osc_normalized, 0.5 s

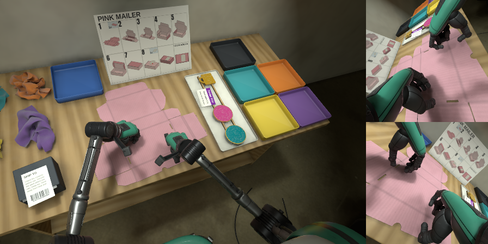R 507 -84 831, -3 -1 -100, 100 5 -3, 28, tips 16 17 107, 16 77 107, 6 44 74, -10 40 66, -21 39 60. L 585 65 837, -4 8 -100, -49 87 9, 28, tips 16 -24 125, 21 -67 125, 4 -67 125, -12 -68 122, -28 -70 109. Base. Camera 182 103 1654, 45 -29 -84, -35 -93 13

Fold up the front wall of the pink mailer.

[0.069, -0.015, 0.078, 0.000, 0.157, 0.053, 0.41, 0.000, 0.000, 0.000, 0.000, 0.000, 0.000, 0.000, 0.000, 0.000, 0.000, 0.000, 0.000, 0.000, 0.000, 0.000, 0.005, 0.124, 0.015, 0.100, 0.052, -0.232, 0.44, 0.000, 0.000, 0.000, 0.000, 0.000, 0.000, 0.000, 0.000, 0.000, 0.000, 0.000, 0.000, 0.000, 0.000, 0.000, 0.000, 0.000, 0.000]
